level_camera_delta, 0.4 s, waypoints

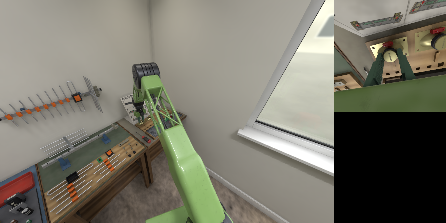R -266 733 892, 0 100 0, 65 0 76, 34. Base. Camera 760, 0 56 83, 100 0 0

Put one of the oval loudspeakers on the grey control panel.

R516476484500522500466
